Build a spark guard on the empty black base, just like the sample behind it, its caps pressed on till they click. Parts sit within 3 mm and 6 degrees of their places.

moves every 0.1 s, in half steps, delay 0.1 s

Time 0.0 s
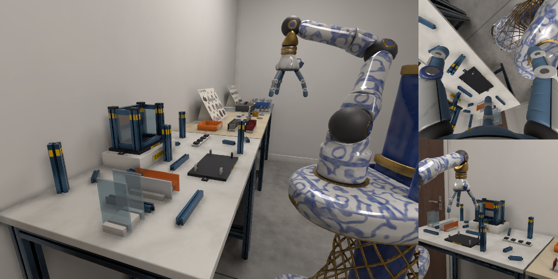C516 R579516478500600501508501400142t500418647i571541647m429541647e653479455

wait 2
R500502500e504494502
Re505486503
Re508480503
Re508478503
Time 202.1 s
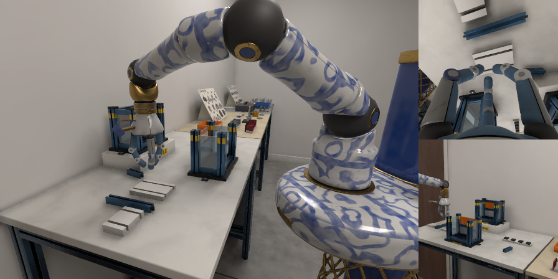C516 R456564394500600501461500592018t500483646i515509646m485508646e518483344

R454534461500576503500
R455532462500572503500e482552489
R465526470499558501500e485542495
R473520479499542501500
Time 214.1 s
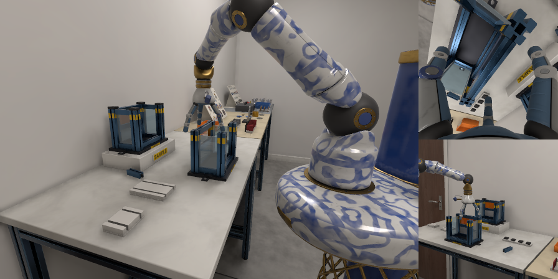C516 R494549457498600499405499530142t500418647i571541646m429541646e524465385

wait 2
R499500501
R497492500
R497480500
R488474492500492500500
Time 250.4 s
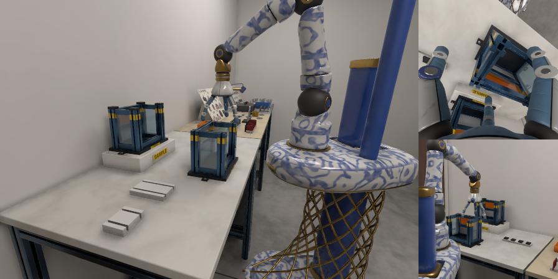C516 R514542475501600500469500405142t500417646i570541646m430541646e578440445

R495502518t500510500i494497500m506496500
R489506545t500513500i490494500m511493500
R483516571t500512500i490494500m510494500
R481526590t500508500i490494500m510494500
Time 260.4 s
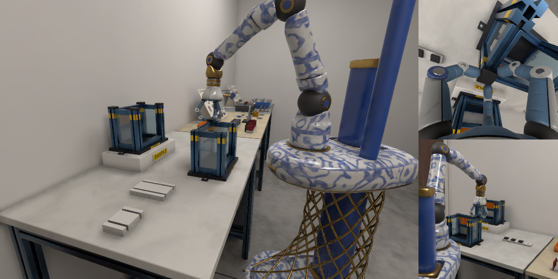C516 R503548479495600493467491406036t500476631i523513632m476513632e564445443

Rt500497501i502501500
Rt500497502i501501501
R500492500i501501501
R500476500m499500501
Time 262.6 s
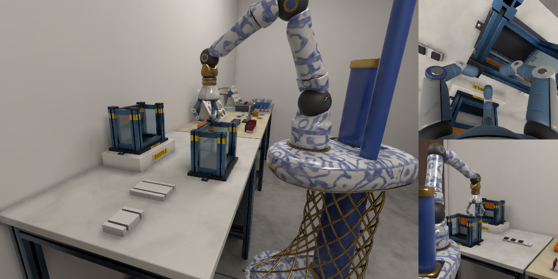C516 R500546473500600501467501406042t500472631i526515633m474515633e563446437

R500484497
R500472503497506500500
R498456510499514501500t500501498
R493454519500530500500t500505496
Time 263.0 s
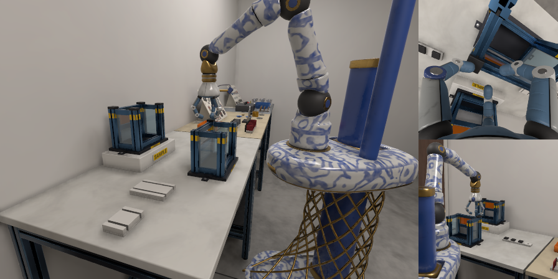C516 R500542473500600500465500406047t500465638i526515633m474515633e565445438

R490466531500552500500t500505495
R485490537499566499500e465516488
R485512543500572500500e451526485
R485528546500574500500e445530487
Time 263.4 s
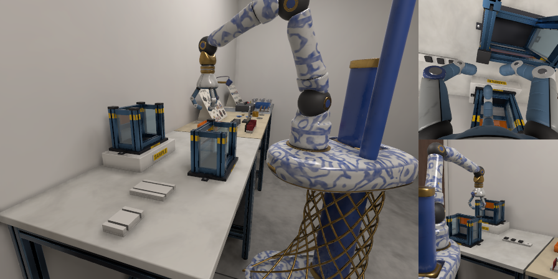C516 R498535479500600500434500425044t500470633i526515633m474515633e563446437

R486536545500576500500e444534491
R486542545501576501500e442538495
R486542545501574501500e445540498
R486542545501574501500e445542504
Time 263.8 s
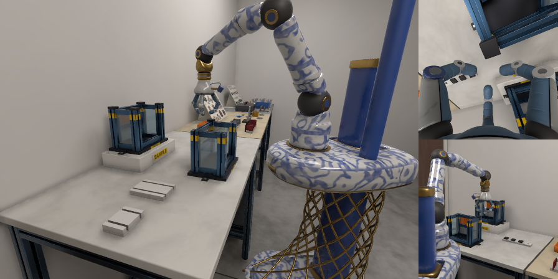C516 R495543489501600500404501473044t500470633i526515633m474515633e550454435

R486542545501576501500e447544507
R485542546501576501500e448546511
R485542546500574503500e451546514
R486542545500574503500e454548517
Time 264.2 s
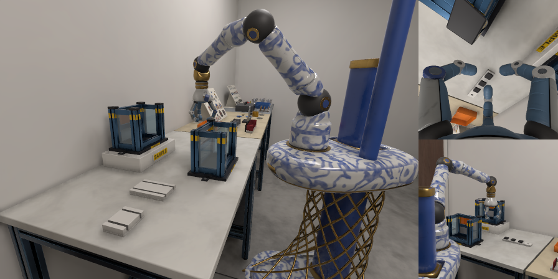C516 R492553498501600500405501531044t500470633i526515633m474515633e538464437

R486542545501576501500
R485540543501574501500
R485540543501574501500
R486540545501574501500e465552526
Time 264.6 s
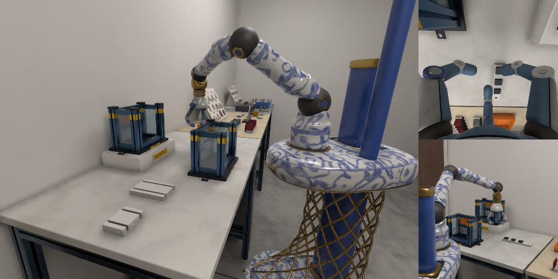C516 R488562508500600500437500578044t500470633i526515633m474515633e528475442

R486542545501574501500e467554529
R486542545501574501500e473552532
R488540543500574503500e477550534
R488536538500566503500
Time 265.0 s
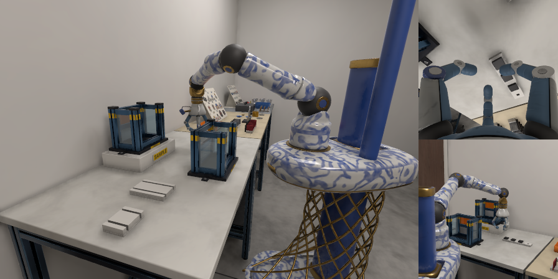C516 R485571518501600500490500599044t500470633i526515633m474515633e521487449

R490528531501552501500
R495518518501532501500
R498506507
hold
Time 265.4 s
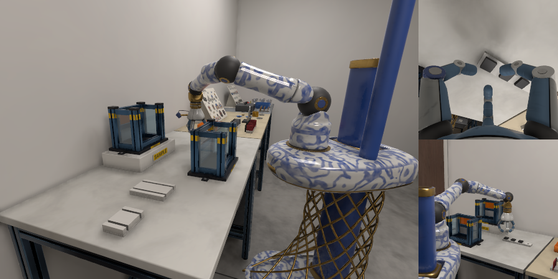C516 R483578525500600500529500596044t500470633i526515633m474515633e518495455

hold
R500500500500500500500
hold
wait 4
R501524501
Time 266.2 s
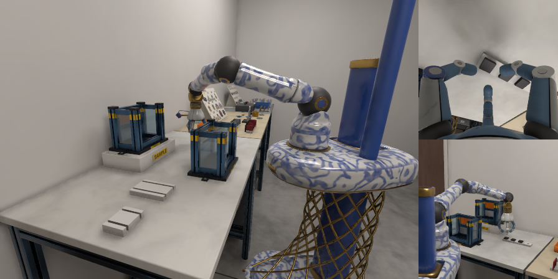C516 R483578525500600500530500595044t500470633i526515633m474515633e518495455

R503546503
R501550504
R500540500e493524501
R500522500e495518497
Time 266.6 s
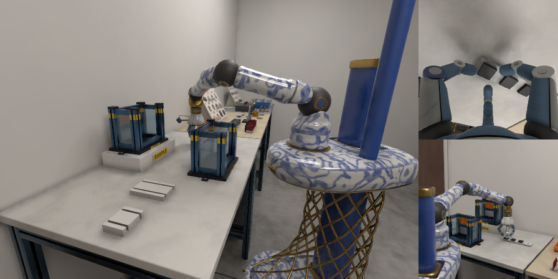C516 R483586526500600500530500595044t500470633i526515633m474515633e517499456

hold
hold
hold
Rt500503500i495497500m505497500
Rt500508500i490494500m510495500
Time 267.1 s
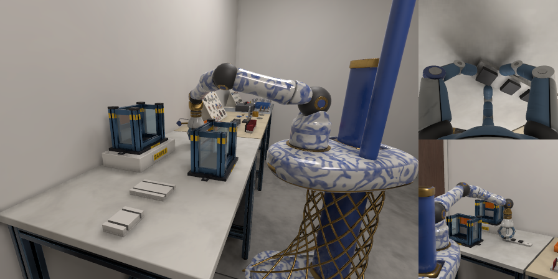C516 R483588526500600500530500595044t500470633i526515633m474514633e516501456

Rt500509500
Rt500505500i495497500m501500500
Rt500501498i495498496m505497496
Rt500507494i487493490m514492490
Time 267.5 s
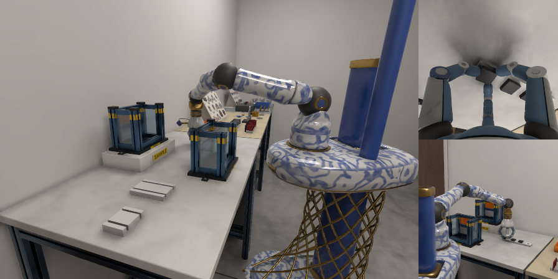C516 R483588526500600500530500595032t500476634i521512634m478512634e516501456

Rt500513491i480489484m522488484
Rt500514491i479488484m523488483
Rt500514492
hold
hold
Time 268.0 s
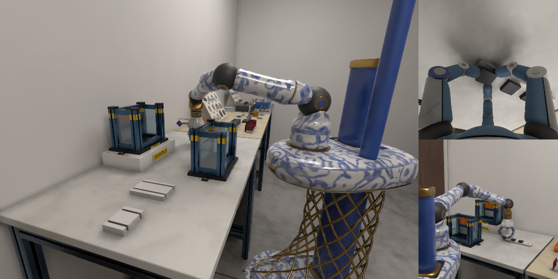C516 R483589526500600500530500595031t500476632i520511632m478511633e516501456

R500492500
R500484500
R500478500
R500474497
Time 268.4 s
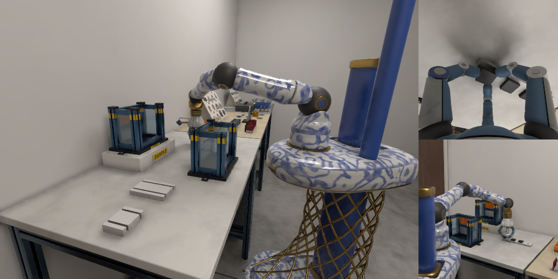C516 R483587526500600500530500595031t500476632i520511632m478511633e516500456

R502462493
R504446483
R505436458500502500500
R505434431e519456434
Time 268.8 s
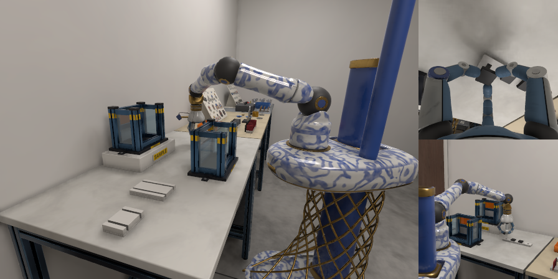C516 R484578524500600500530500595031t500476632i520511632m478511633e518494453

R507432418e524456425
R509430417i479489484m524489483e529454428
R509430417e535456431
R509432417e539460433
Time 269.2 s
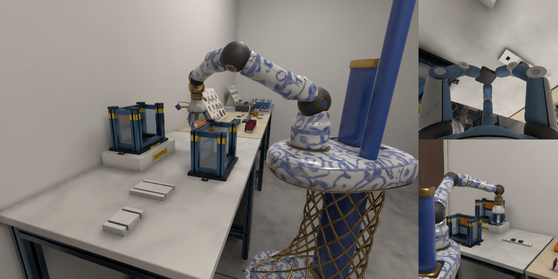C516 R485563508499600501531500595031t500476632i520511632m478511633e524484437

R509432414
R509434414
R509442408497502497500
R510452403e547482436
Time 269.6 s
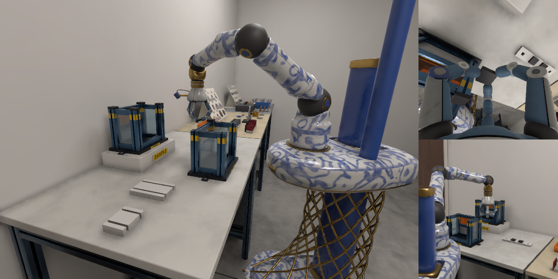C516 R487548489499600501531500595031t500476632i520511632m478511633e534474423

R510462397
R511470396500502497500
R511472396
R510474394e554498443
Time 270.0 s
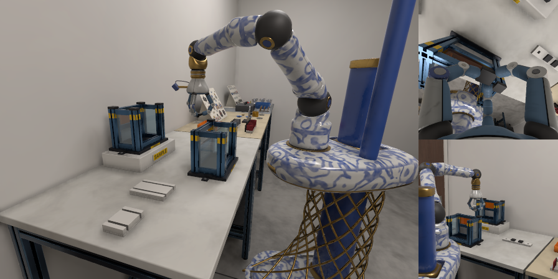C516 R489540467500600500532500595031t500476632i520511632m478511633e545470408

R510478397e551504449
R508484404e546504456
R507504421e535510464
R506528441
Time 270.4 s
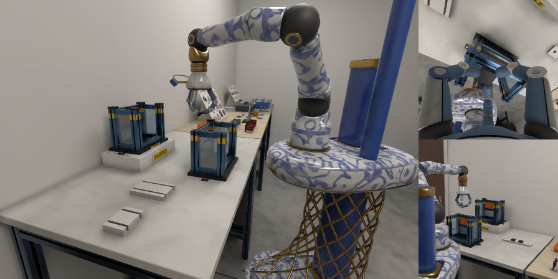C516 R492535445500600501533499595031t500476632i520511632m478511633e557471397

R502544466
R501546486
R500528497
Rt500513493i478490484m524490483
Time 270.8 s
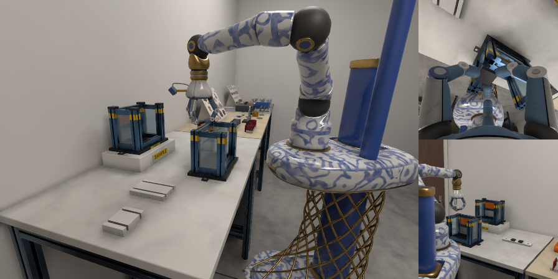C516 R492543436501600501533499595031t500476632i520511632m478511633e560474392

R500500500
R500500500
hold
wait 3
R483502508500498500500
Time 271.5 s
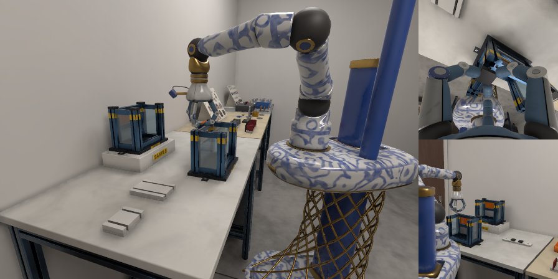C516 R493544436501600500533499595031t500477632i520512632m478511633e560474392

R469506514501496499500
R478508512
R494508503
R503506500
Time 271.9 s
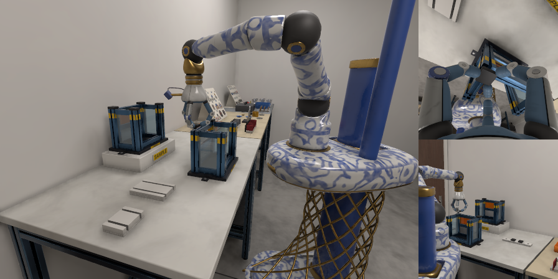C516 R488545438502600501531498595031t500477632i520512632m478511633e555476394

R503506500
R500506500
R500506500500502500500
R500504500500504500500
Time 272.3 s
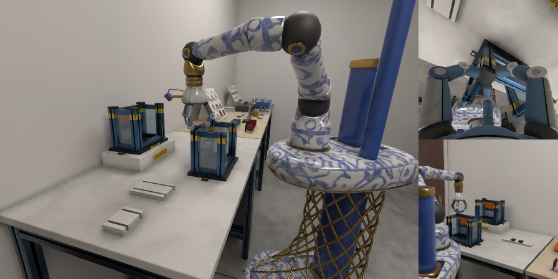C516 R489547438501600501531499595031t500477632i520512632m478511633e555476393

R500502500500504500500
Rm525490482
hold
hold
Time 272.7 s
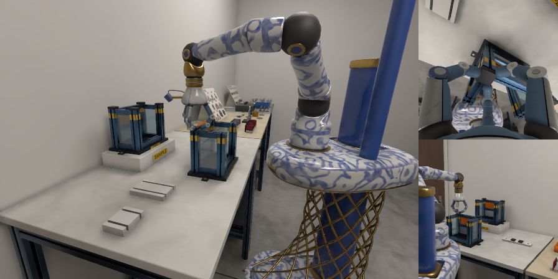C516 R489547438501600501533499594031t500477632i520512632m478512633e555476393

Rt500506497i487494493m514495493
Rt500499500i499500500m500499500
Ri501500500m499500500
Rt500498500i502501500m498501500
Rt500498500
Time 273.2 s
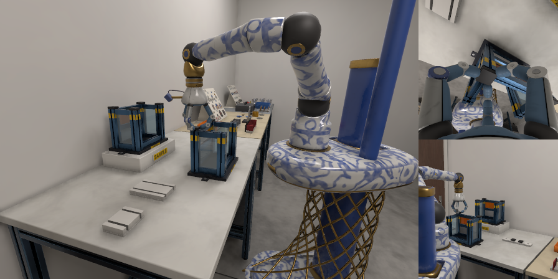C516 R489547438501600501533499594033t500476632i520512633m477512633e555476393

Rt500497500i502502500m498502500
Rt500496500i505503499m497503499
hold
Rt500498501i503501500
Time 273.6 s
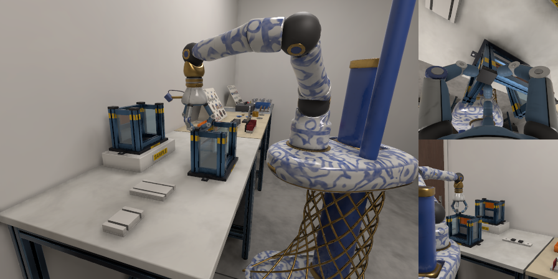C516 R489547438501600501533499594039t500473632i523514633m475514633e555476393

Rt500499501
R500494500
R500482500e501500499
R504480510m501500500
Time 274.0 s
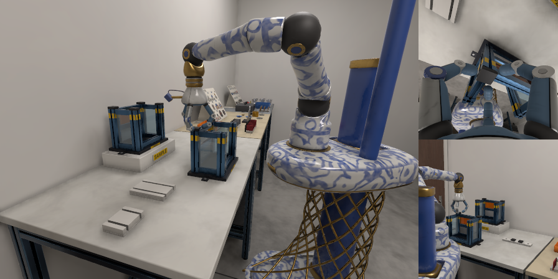C516 R488547438502600501533499594044t500470633i526515633m473515632e555476393

R510490526499500501500
R512498532497500503500
R511502528
R506506516
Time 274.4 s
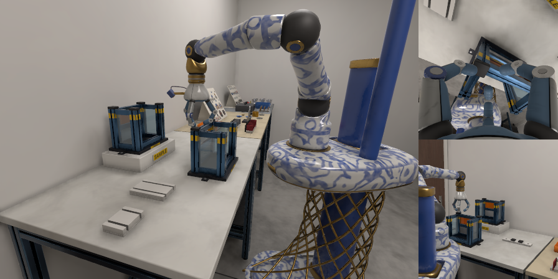C516 R490544442500600500533500594044t500470633i526515633m474515632e555474395

R501512507
R499514501
R500514497
R500516497t500499501
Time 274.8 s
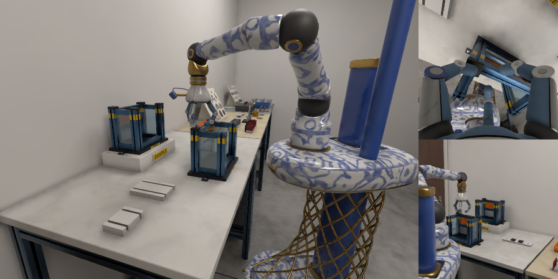C516 R491546444500600499533501594043t500471632i526515633m474515632e555474395

R499514499t500498502
R499514501t500497504
Rt500496505
Rt500495506
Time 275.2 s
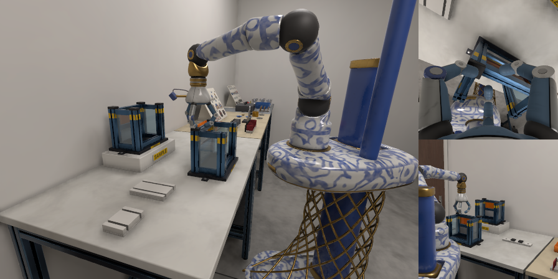C516 R491547444500600499533501594042t500473629i526515633m474515632e554474395

R500512500
Rt500494507
R500506503t500494508
R501496504t500493508
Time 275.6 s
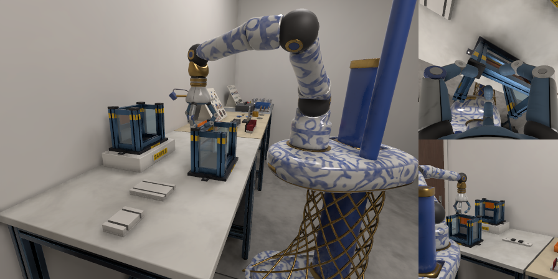C516 R491547444499600498533502594042t500472630i526515633m474515632e555474395

R501490504
R501484501
R500472503e503498500
R499456511t500502498
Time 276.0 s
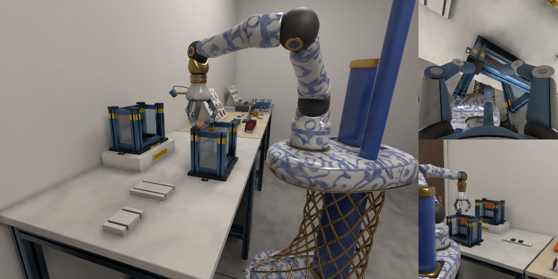C516 R491544444500600499533501594047t500466637i526515633m474515632e555473396

R498456528t500504496
R499466547t500504496
R498486566
R497508583e460500539
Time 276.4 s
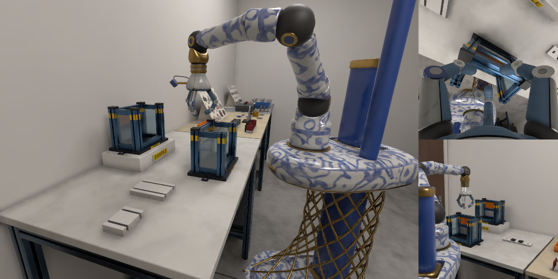C516 R491536452500600500533500594044t500470633i526515633m474515632e554470400

R496522595e451506544
R495528599e450506553
R494528602501498501500e450508558
R496526600e451512560
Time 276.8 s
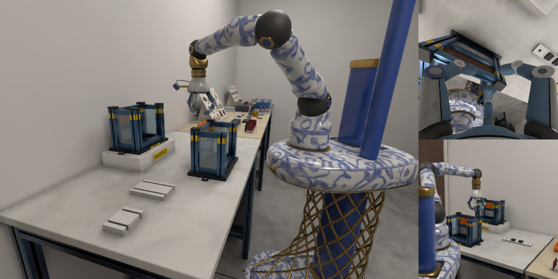C516 R490541473500600499533501594044t500470633i526515633m474515632e544470411

R496532598
R496542592
R495550588
R497554586
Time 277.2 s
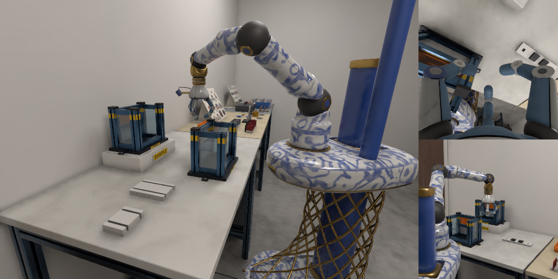C516 R489549494500600499532501595044t500470633i526515633m474515632e533474425

R497556586503498500500e460538563
R497556586e461544564
R497558586e468542569
R495558585e473542572
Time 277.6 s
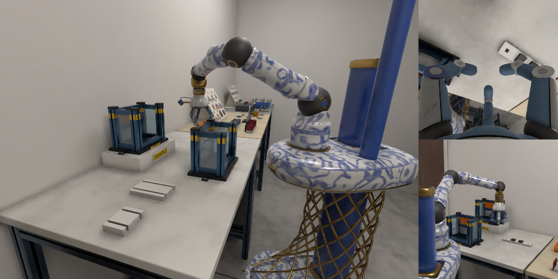C516 R488561513501600499531500595044t500470633i526515633m474515632e524482440

R495556585e479544573
R497556583e485546576
R496550573501498501500e491542567
R497538556e494534554
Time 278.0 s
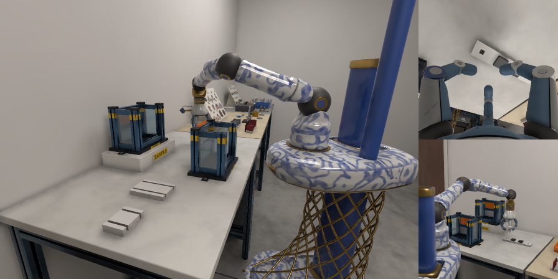C516 R488574532501600499531500595044t500470633i526515633m474515632e519492458

R498524534e497522532
R499510514
hold
hold
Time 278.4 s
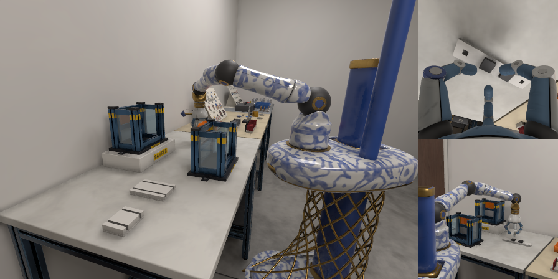C516 R487578538501600500531500595044t500470633i526515633m474515632e519497466

hold
hold
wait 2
R500524500
R500546503
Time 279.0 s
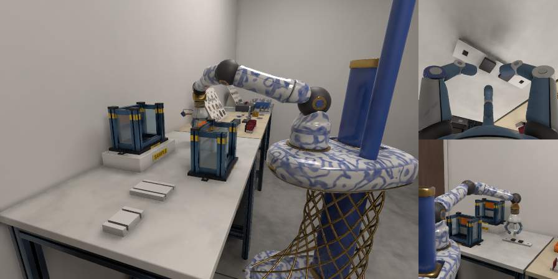C516 R487579538500600500531500595044t500470633i526515633m474515632e519497466

R500548503
R500540500
R501522499
hold
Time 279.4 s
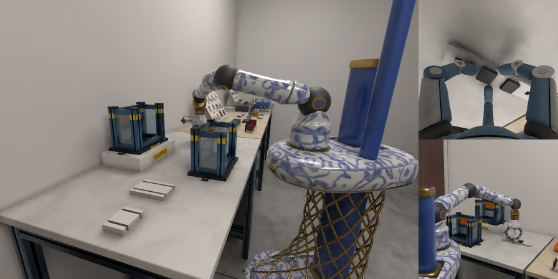C516 R487588539501600500531500595044t500470633i526515633m474515632e518502467

hold
hold
Rt500503500i495497500m504497501
Rt500508500i490494500m509494501
Rt500507500m510494500
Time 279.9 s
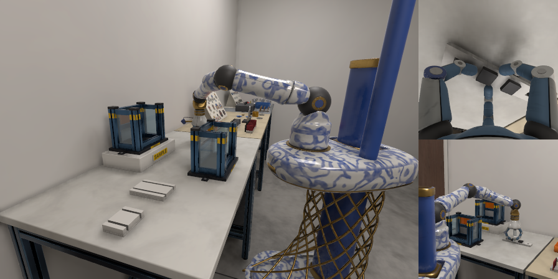C516 R488589539500600500531500595040t500471633i524514633m476514633e518502467

Ri501501500m501500500
Rt500501498i495498496m505498496
Rt500508494i486493490m513493490
Rt500510493i482490488m517490488
